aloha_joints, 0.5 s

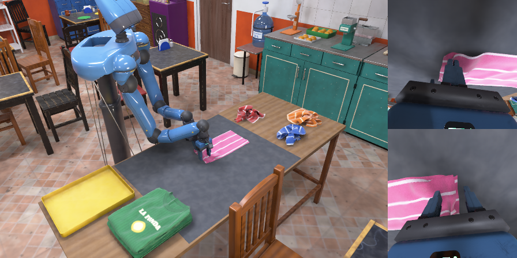R joints 10 13 102 0 -114 -138, 504 -287 830, 3 0 -100, -78 -62 -2, 54. L joints -49 21 87 -3 -87 -4, 456 -200 825, 27 -24 -93, 78 62 7, 2. Torso joints 630. Base. Camera 519 -1696 1981, -4 83 -56, 100 3 -3
[-0.856, 0.373, 1.512, -0.051, -1.517, -0.063, 0.02, 0.169, 0.235, 1.781, 0.004, -1.986, -2.411, 0.58, 0.630, 0.000, 0.000, 0.000]

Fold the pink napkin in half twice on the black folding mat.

[-0.856, 0.351, 1.537, -0.051, -1.489, -0.062, 0.04, 0.153, 0.219, 1.755, -0.007, -1.953, -2.400, 0.55, 0.630, 0.000, 0.000, 0.000]
